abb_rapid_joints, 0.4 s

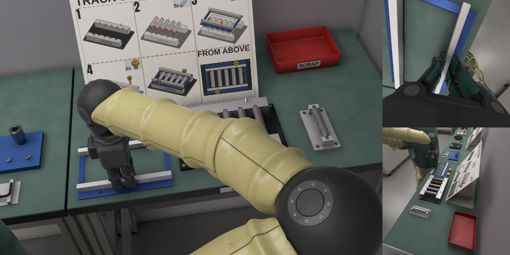R joints 124 25 76 132 115 72 -49, 439 52 876, 0 1 -100, -53 -85 0, 12. Torso joints 430. Camera 219 -543 1700, 38 55 -74, 77 -63 -7
MoveAbsJ [123.9,25.1,76.5,131.7,115.1,71.6,-49.3], vmax, fine, tool0;
g_MoveTo 11.6;
Set_torso [429.8];

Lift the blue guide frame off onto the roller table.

MoveAbsJ [123.9,24.8,76.3,131.7,115.0,71.9,-49.2], vmax, fine, tool0;
g_MoveTo 25.8;
